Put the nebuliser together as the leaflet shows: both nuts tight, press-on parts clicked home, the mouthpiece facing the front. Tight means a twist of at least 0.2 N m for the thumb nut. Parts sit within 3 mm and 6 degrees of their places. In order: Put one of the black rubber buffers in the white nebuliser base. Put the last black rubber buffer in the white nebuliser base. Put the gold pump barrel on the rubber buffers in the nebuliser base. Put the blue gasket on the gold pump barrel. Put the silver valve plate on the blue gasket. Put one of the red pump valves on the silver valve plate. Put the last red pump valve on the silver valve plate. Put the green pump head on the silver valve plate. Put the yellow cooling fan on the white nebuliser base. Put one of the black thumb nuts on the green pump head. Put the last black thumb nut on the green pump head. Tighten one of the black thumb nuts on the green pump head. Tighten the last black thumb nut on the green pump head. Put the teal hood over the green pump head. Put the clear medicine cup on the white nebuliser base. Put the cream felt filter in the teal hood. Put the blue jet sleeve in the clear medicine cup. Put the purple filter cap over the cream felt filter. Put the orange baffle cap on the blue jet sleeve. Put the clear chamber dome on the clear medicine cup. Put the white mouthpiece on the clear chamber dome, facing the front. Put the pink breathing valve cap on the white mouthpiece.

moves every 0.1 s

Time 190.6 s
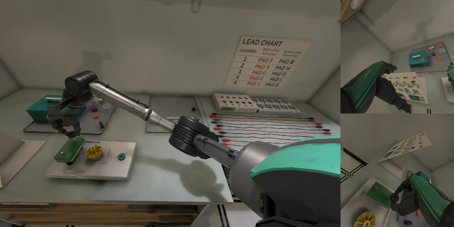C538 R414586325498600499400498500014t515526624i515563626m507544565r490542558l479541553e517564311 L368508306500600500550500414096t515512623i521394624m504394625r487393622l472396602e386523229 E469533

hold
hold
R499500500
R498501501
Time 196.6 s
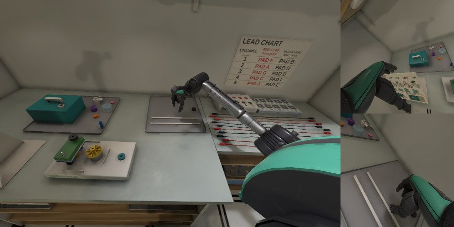C538 R516598389499600500452500588024t515520624i515574625m506543574r490541565l479539559e583566306 L368508306500600500550500414096t515512623i521394624m504394625r487393622l472396602e386523229 E469533

R556508535500515500500
R554509533500513499500
R550511531501511499500
R539513524501508499500
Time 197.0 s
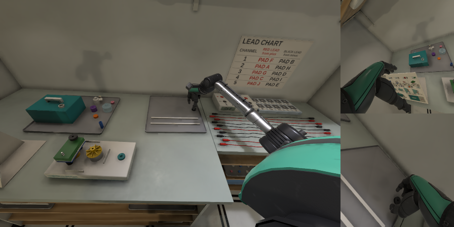C538 R538603403499600500468500595024t515520624i515574625m506543574r490541565l479539559e586564306 L368508306500600500550500414096t515512623i521394624m504394625r487393622l472396602e386523229 E469533

R525515515500505500500
R511512507
R503507502501501500500
R500502500
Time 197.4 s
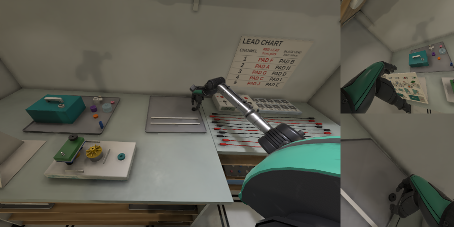C538 R542607405499600500471500596024t515520624i515574625m506543574r490541565l479539559e585565306 L368508306500600500550500414096t515512623i521394624m504394625r487393622l472396602e386523229 E469533

hold
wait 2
R500501501
R500503502
R500504502
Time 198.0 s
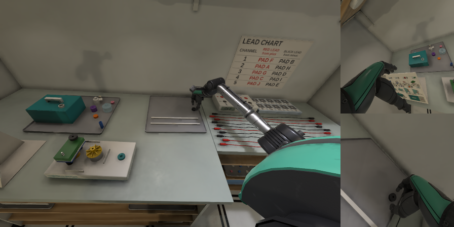C538 R542608406499600500471500596024t515520624i515574625m506543574r490541565l479539559e585565306 L368508306500600500550500414096t515512623i521394624m504394625r487393622l472396602e386523229 E469533

R500504503500500499500
R500503503
R500503503
R500504502
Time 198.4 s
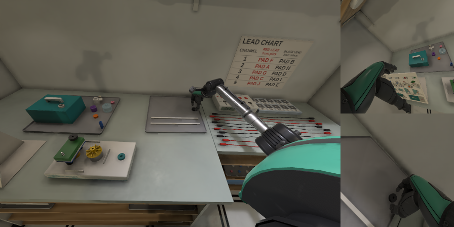C538 R543609407500600500471500596024t515520624i515574625m506543574r490541565l479539559e583565307 L368508306500600500550500414096t515512623i521394624m504394625r487393622l472396602e386523229 E469533

R500504501
R500504500
R500504499
R500504499
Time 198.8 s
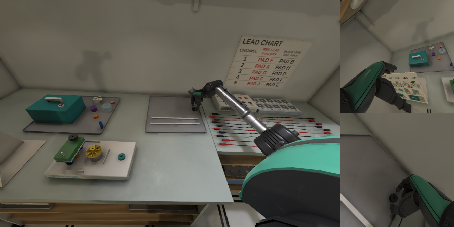C538 R543611407500600500471500596024t515520624i515574625m506543574r490541565l479539559e583566307 L368508306500600500550500414096t515512623i521394624m504394625r487393622l472396602e386523229 E469533

R500504500
R500504500
R500504500
R500504500
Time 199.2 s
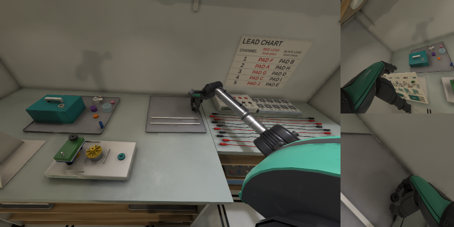C538 R542613407500600500471500596024t515520624i515574625m506543574r490541565l479539559e583566307 L368508306500600500550500414096t515512623i521394624m504394625r487393622l472396602e386523229 E469533

R500504500
R500504500
R500499500
hold
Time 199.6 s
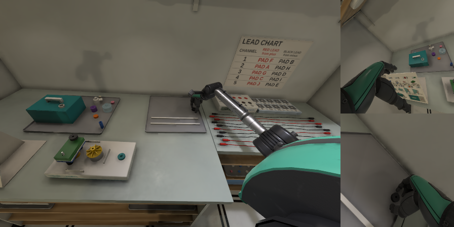C538 R542614408500600500471500596024t515520624i515574625m506543574r490541565l479539559e582567307 L368508306500600500550500414096t515512623i521394624m504394625r487393622l472396602e386523230 E469533

R500500500
hold
hold
hold
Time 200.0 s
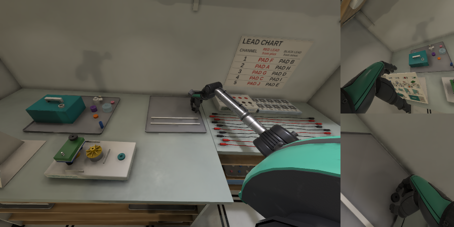C538 R542614407500600500471500596024t515520624i515574625m506543574r490541565l479539559e582567307 L368508306500600500550500414096t515512623i521394624m504394625r487393622l472396602e386523229 E469533

R500498500t500504500i500496500
hold
R500497500t500504500i500496500
Rt500503500i500496500
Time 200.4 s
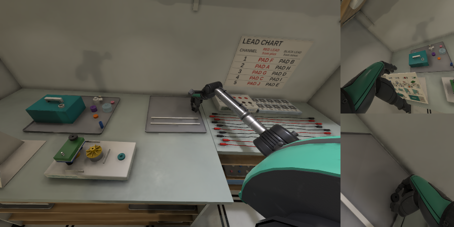C538 R542613407500600500471500596018t515524624i515570625m506543574r490541565l479539559e582566307 L368508306500600500550500414096t515512623i521394624m504394625r487393622l472396602e386523229 E469533

Rt500503500i500496500
Rt500503500i500496500
Rt500503500i500496500
Rt500503500i500496500
Rt500504500i500496500
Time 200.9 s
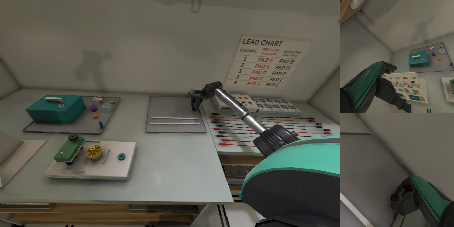C538 R542613407500600500471500596013t515527624i516566626m506543574r490541565l479539559e582566307 L368508306500600500550500414096t515512623i521394624m504394625r487393622l472396602e386523229 E469533

Rt500502499i500498499
Rt500506499i500494498m500500499r500500499l500500499
Rt501510498i501489497m500500497r500500497l500500497
R500498500t501510497
R500486499t501511497i502489497m500500497r500500497
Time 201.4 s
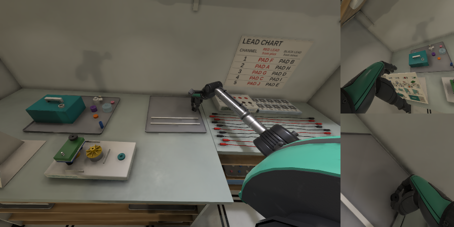C538 R542613407500600500471500596011t515528624i515564625m506543571r490541563l479539557e582566307 L368508306500600500550500414096t515512623i521394624m504394625r487393622l472396602e386523229 E469533

R497471497500499500500t501512497m500500497r500500497l501501498
R484460487500495500500m500500497l501501498
R470458476500492500500m500500497r500500497l501501498
R458467467500490500500m500500497l500500498
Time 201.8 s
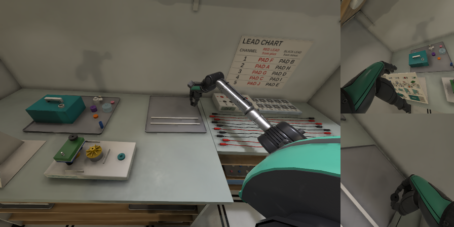C538 R536599403500600501466499594011t515528624i516564625m506543568r490541560l479540555e585563307 L368508306500600500550500414096t515512623i521394624m504394625r487393622l472396602e386523229 E469533

R450477461499488500500m500500497r500501497l500500498
R446486458499487500500
R445489458499485500500m500500497l500501498
R445490458499484500500m500501498r499501498
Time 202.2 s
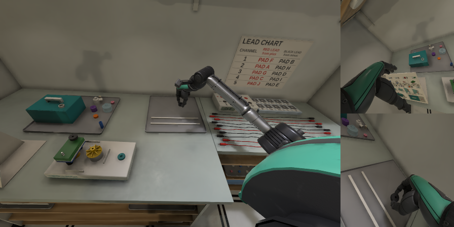C538 R515591386500600501449500586011t515528624i516564625m506544565r490541557l479540552e584565307 L368508306500600500550500414096t515512623i521394624m504394625r487393622l472396602e386523229 E469533

R444490458499483500500
R445490458500483501500
R445490458500482501500
R445490458499482500500
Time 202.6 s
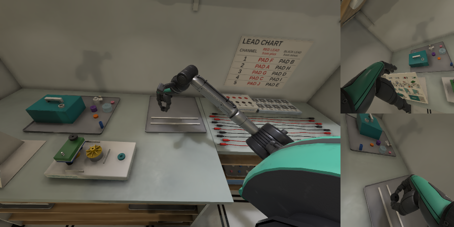C538 R492587369500600501430499572011t515528624i516564625m506544563r490542556l478541551e576568309 L368508306500600500550500414096t515512623i521394624m504394625r487393622l472396602e386523229 E469533

R445490458499481500500
R446489458499481501500
R446489459500482501500
R446489459500482500500
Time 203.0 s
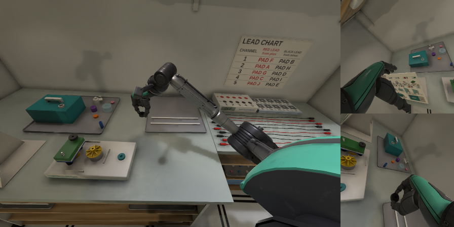C538 R470582352499600500414499551011t515528624i516564625m506544563r490542556l478541551e562570313 L368508306500600500550500414096t515512623i521394624m504394625r487393622l472396602e386523229 E469533

R446490458500482500500
R446490458499483501500
R446489459499483501500
R445489459500484500500
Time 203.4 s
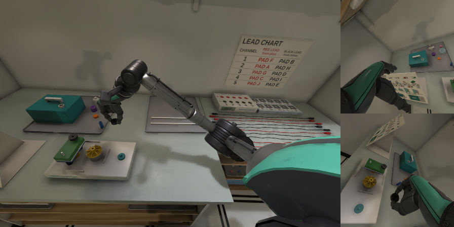C538 R447578335499600499404499528011t515528624i516564625m506544563r490542556l478541551e544570315 L368508306500600500550500414096t515512623i521394624m504394625r487393622l472396602e386523229 E469533

R445489459500485500500
R445492458500487501500
R447496459500488501500
R453510464500490501500
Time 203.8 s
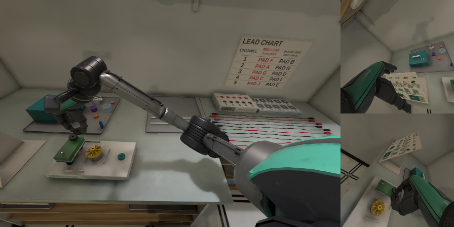C538 R425575317500600499400500508011t515528624i516564625m506544563r490542556l478541551e523566313 L368508306500600500550500414096t515512623i521394624m504394625r487393622l472396602e386523229 E469533

R461522471500492501500
R477528483500495501500e489506491
R491525493
R500517500
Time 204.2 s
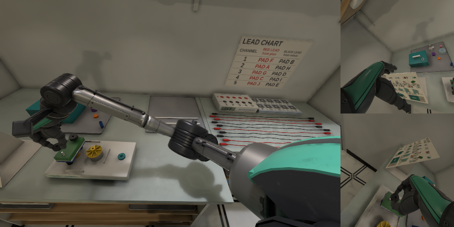C538 R414584309499600500400499500011t515528624i516564625m506544563r490542556l478541551e517567309 L368508306500600500550500414096t515512623i521394624m504394625r487393622l472396602e387523229 E469533

R501507501499500501500
R501501501
hold
hold
